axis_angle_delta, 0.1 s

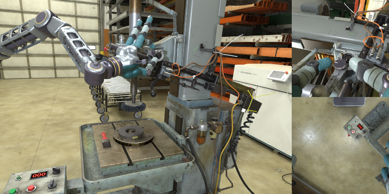R 548 -145 833, 0 0 -100, 0 100 0, 202, tips 0 -119 232, 37 116 235, 0 116 235, -37 116 235. L 948 505 609, 31 92 22, 17 17 -97, 39, tips 0 35 231, 37 -163 208, 0 -32 234, -37 -159 211. Camera 1340 -416 648, -40 88 -26, 91 42 3

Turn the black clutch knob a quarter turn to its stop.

right position: 0.0 0.0 0.0; thumb: 0.0 0.0 0.0; index: 0.0 0.0 0.0; middle: 0.0 0.0 0.0; ring: 0.0 0.0 0.0
left position: -0.1 -0.1 0.0; gripper: 3.1; thumb: 0.0 -0.6 0.0; index: 0.0 -0.2 -0.2; middle: 0.0 0.6 0.0; ring: 0.0 -0.4 -0.3
